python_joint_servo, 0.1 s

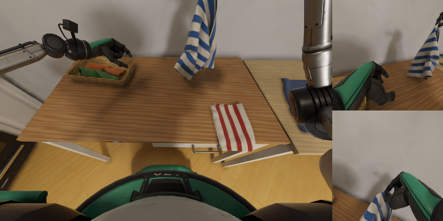R joints 67 34 -27 105 41 -75 40, 618 -137 1223, 45 36 -82, 88 0 48, 0, tips 13 40 122, 17 54 124, 6 45 63, -10 43 56, -22 41 51. L joints 82 70 -83 103 117 -26 14, 555 166 1021, 1 -72 -70, -97 16 -18, 27, tips 15 -17 124, 15 -76 125, 6 -43 74, -10 -40 66, -22 -39 60. Torso joints 267. Base. Head 0 52. Camera 117 0 1306, 53 0 -85, 0 -100 0
right.servo_j([1.175, 0.586, -0.464, 1.825, 0.723, -1.308, 0.707])
right.gripper.move(0.000)
right.move_thumb(0.013, 0.040, 0.122)
right.move_index(0.017, 0.054, 0.124)
right.move_middle(0.006, 0.045, 0.063)
right.move_ring(-0.010, 0.043, 0.056)
right.move_little(-0.022, 0.041, 0.051)
left.servo_j([1.435, 1.219, -1.455, 1.792, 2.044, -0.462, 0.240])
left.gripper.move(0.027)
left.move_thumb(0.015, -0.017, 0.124)
left.move_index(0.015, -0.076, 0.125)
left.move_middle(0.006, -0.043, 0.074)
left.move_ring(-0.010, -0.040, 0.066)
left.move_little(-0.022, -0.039, 0.060)
torso.move(0.267)
base.move(0.000, 0.000, 0.000)
head.move(-0.001, 0.906)

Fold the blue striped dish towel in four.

right.servo_j([1.191, 0.553, -0.479, 1.864, 0.698, -1.345, 0.760])
right.move_thumb(0.017, 0.053, 0.118)
right.move_index(0.019, 0.042, 0.119)
right.move_ring(-0.010, 0.044, 0.056)
right.move_little(-0.021, 0.041, 0.051)
left.move_little(-0.021, -0.039, 0.059)
head.move(0.000, 0.905)
